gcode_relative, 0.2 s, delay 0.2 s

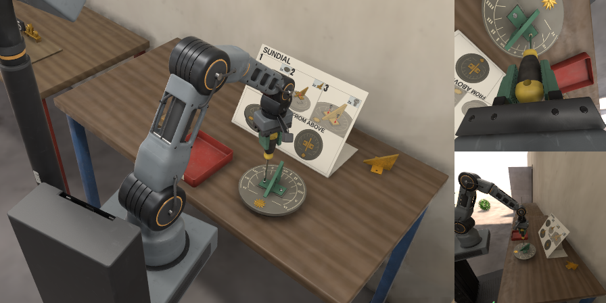R 480 -107 1060, 0 0 -100, -83 55 0, 31. Base. Camera -531 -476 1982, 66 33 -67, 47 -88 3

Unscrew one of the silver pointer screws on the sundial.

G91 G1 X2.3 Y0.8 Z0.0 A-0.2 B-0.1 C25.2 S0.7
